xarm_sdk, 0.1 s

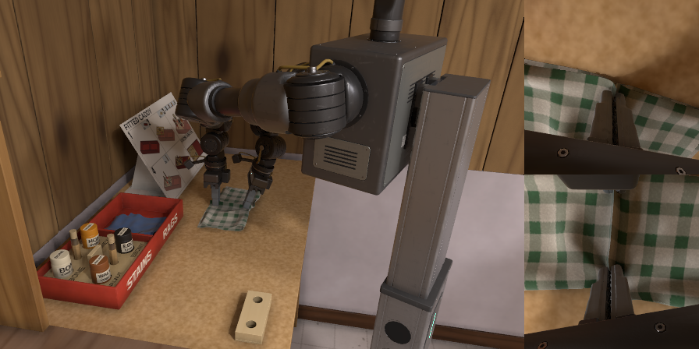R 442 -64 21, 27 21 -94, 62 -79 0, 2. L 534 -22 19, 0 0 -100, 40 -92 0, 2. Base. Camera -251 913 683, 50 -76 -42, -83 -56 3
right.set_servo_cartesian([442.0, -64.0, 21.0, 179.8, -20.0, 38.2])
right.set_gripper_position(16)
left.set_servo_cartesian([534.4, -22.4, 18.5, 180.0, 0.0, 23.7])
left.set_gripper_position(18)
base.move(0.0, 0.0, 0.0)

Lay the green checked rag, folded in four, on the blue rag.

right.set_servo_cartesian([442.2, -64.1, 49.9, 179.8, -19.8, 38.3])
right.set_gripper_position(7)
left.set_servo_cartesian([534.5, -22.5, 47.3, 179.9, -0.1, 23.7])
left.set_gripper_position(0)
